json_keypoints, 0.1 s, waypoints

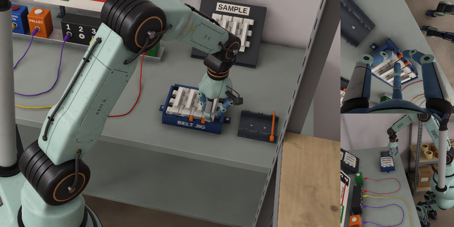R 469 93 94, 0 1 -100, -92 39 0, 28, tips 0 -22 147, 19 11 147, -19 11 147. Base. Camera -173 -670 1054, 39 60 -70, 86 -51 4
{"arm": {"points": [468.8, 92.0, 214.2, 491.5, 83.4, 94.2, 446.9, 102.2, 94.2], "thumb": [0.0, -22.1, 146.9], "index": [19.2, 11.1, 146.8], "middle": [-19.3, 11.2, 146.6]}, "base": [0.0, 0.0, 0.000]}

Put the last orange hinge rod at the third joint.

{"arm": {"points": [516.9, 69.0, 211.8, 538.7, 57.5, 91.9, 495.8, 80.7, 91.7], "thumb": [0.0, -22.2, 146.2], "index": [19.5, 11.0, 146.7], "middle": [-20.1, 11.4, 147.0]}, "base": [-0.6, 0.1, 0.000]}
